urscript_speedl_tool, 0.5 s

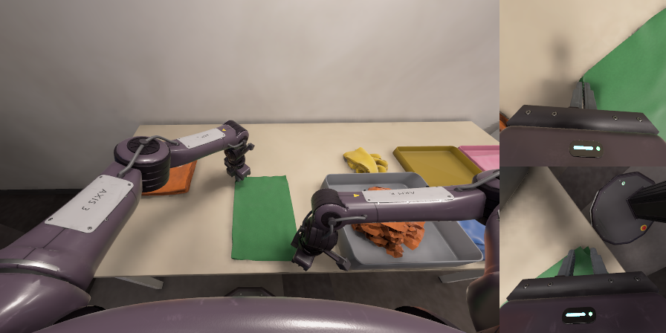R 168 647 152, 0 100 0, -54 0 -84, 29. L -53 659 477, 0 99 10, 71 8 -70, 2. Base. Head 0 50. Camera 679, 0 77 64, 100 0 0

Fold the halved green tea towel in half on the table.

speedl(in_tool([-0.001, 0.000, 0.038, 0.00, 0.00, -0.02]), a=5) # right
rq_move(187) # right
speedl(in_tool([0.000, 0.000, 0.000, 0.00, 0.00, 0.00]), a=5) # left
rq_move(252) # left
set_base([0.000, 0.000, 0.000])
set_head([0.00, 0.00])
